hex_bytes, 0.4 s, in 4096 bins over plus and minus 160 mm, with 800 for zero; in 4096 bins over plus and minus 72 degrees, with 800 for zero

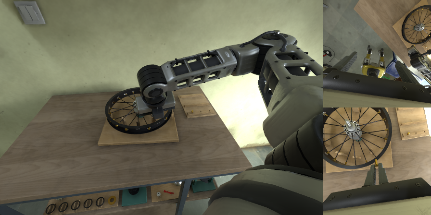R -14 348 386, 4 90 44, 97 -13 19, 9. L -266 -7 163, 0 100 0, 77 0 64, 110. Base. Head -39 39. Camera 503, 0 63 78, 100 0 0

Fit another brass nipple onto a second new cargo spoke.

5E74C292381CA148C4FFE800800800800800800000800800800800800
